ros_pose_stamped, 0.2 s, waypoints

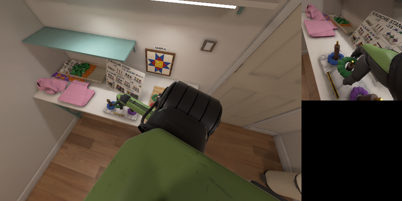R 528 -261 880, 18 24 -96, 80 -60 0, 80, tips 16 -1 125, 23 94 126, 6 95 125, -10 43 56. Base. Head -58 60. Camera 85 -57 1640, 26 -42 -87, -85 -53 0
pose: {position: {x: 0.5277, y: -0.2612, z: 0.8804}, orientation: {x: -0.884, y: -0.443, z: -0.133, w: 0.067}}
gripper: {position: 0.0801}
thumb: {thumb_x: 0.0156, thumb_y: -0.0006, thumb_z: 0.1248}
index: {index_x: 0.0235, index_y: 0.0943, index_z: 0.1259}
middle: {middle_x: 0.0060, middle_y: 0.0947, middle_z: 0.1253}
ring: {ring_x: -0.0101, ring_y: 0.0433, ring_z: 0.0561}
base: {forward: 0.0000, left: 0.0000, turn_left: 0.000}
head: {pan: -1.012, tilt: 1.049}

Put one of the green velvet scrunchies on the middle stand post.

pose: {position: {x: 0.5277, y: -0.2615, z: 0.8582}, orientation: {x: -0.882, y: -0.447, z: -0.133, w: 0.067}}
gripper: {position: 0.0652}
thumb: {thumb_x: 0.0153, thumb_y: 0.0113, thumb_z: 0.1255}
index: {index_x: 0.0236, index_y: 0.0885, index_z: 0.1265}
middle: {middle_x: 0.0062, middle_y: 0.0885, middle_z: 0.1252}
ring: {ring_x: -0.0100, ring_y: 0.0429, ring_z: 0.0561}
